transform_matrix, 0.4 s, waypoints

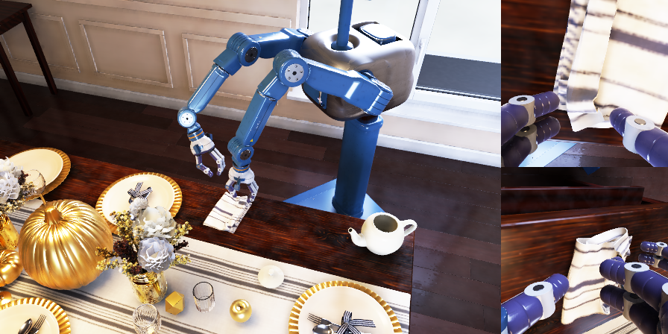R 610 2 104, -19 48 -85, -70 55 46, 24, tips 0 -21 145, 12 20 146, -12 20 146. L 551 116 47, 1 -1 -100, 75 -67 1, 40, tips 0 29 146, 12 -28 146, -12 -28 147. Camera 1003 1125 1220, -32 -66 -68, -89 46 -2
right matrix: -0.694 -0.695 -0.188 0.610 -0.681 0.550 0.484 0.002 -0.233 0.463 -0.855 0.104; gripper: 0.024; thumb: 0.000 -0.021 0.145; index: 0.012 0.020 0.146; middle: -0.012 0.020 0.146
left matrix: 0.667 0.745 0.007 0.551 0.745 -0.667 -0.013 0.116 -0.005 0.014 -1.000 0.047; gripper: 0.040; thumb: 0.000 0.029 0.146; index: 0.012 -0.028 0.146; middle: -0.012 -0.028 0.147

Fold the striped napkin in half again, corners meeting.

right matrix: -0.694 -0.695 -0.188 0.610 -0.681 0.549 0.484 0.002 -0.233 0.464 -0.855 0.104; gripper: 0.025; thumb: 0.000 -0.022 0.146
left matrix: 0.669 0.742 -0.054 0.550 0.743 -0.668 0.033 0.117 -0.011 -0.062 -0.998 0.022
